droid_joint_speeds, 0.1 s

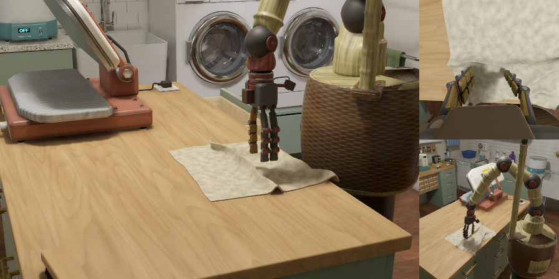R joints -71 17 36 99 11 26 17, 178 502 965, -6 8 -100, 70 -70 -10, 78. Torso joints 338. Camera -306 1965 1505, 37 -87 -32, -92 -40 0

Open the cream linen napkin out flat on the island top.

[-0.29, -0.08, 0.18, 0.03, 0.65, -0.20, -0.31, 0.71, 0.000]
